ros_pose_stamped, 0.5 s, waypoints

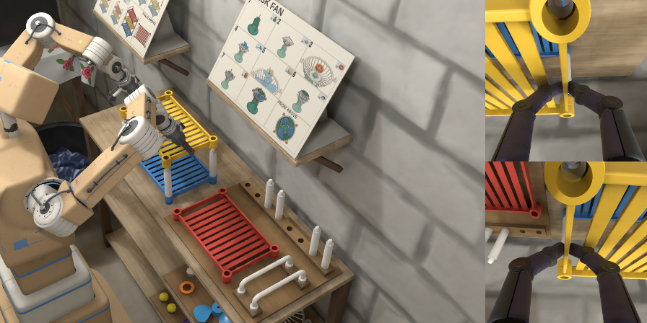R 536 -105 199, 49 0 -87, -1 100 -1, 0, tips 0 -8 145, 0 8 146. L 535 196 200, 50 1 -87, -1 100 0, 0, tips 0 7 145, 0 -8 146. Base. Camera -207 -1392 1528, 44 59 -68, 82 -57 4
right_pose: {position: {x: 0.5359, y: -0.1052, z: 0.1988}, orientation: {x: -0.006, y: 0.967, z: -0.003, w: 0.256}}
right_gripper: {position: 0.0000}
right_thumb: {thumb_x: 0.0000, thumb_y: -0.0075, thumb_z: 0.1453}
right_index: {index_x: 0.0000, index_y: 0.0079, index_z: 0.1457}
left_pose: {position: {x: 0.5355, y: 0.1959, z: 0.1995}, orientation: {x: -0.005, y: 0.966, z: 0.003, w: 0.259}}
left_gripper: {position: 0.0000}
left_thumb: {thumb_x: 0.0000, thumb_y: 0.0073, thumb_z: 0.1453}
left_index: {index_x: 0.0000, index_y: -0.0081, index_z: 0.1460}
base: {forward: 0.0000, left: 0.0000, turn_left: 0.000}

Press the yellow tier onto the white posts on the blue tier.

right_pose: {position: {x: 0.5364, y: -0.1060, z: 0.1860}, orientation: {x: -0.010, y: 0.967, z: -0.002, w: 0.255}}
right_thumb: {thumb_x: 0.0000, thumb_y: 0.0230, thumb_z: 0.1250}
right_index: {index_x: 0.0000, index_y: -0.0328, index_z: 0.1142}
left_pose: {position: {x: 0.5345, y: 0.1961, z: 0.1864}, orientation: {x: -0.009, y: 0.966, z: 0.004, w: 0.259}}
left_thumb: {thumb_x: 0.0000, thumb_y: -0.0213, thumb_z: 0.1254}
left_index: {index_x: 0.0000, index_y: 0.0333, index_z: 0.1138}
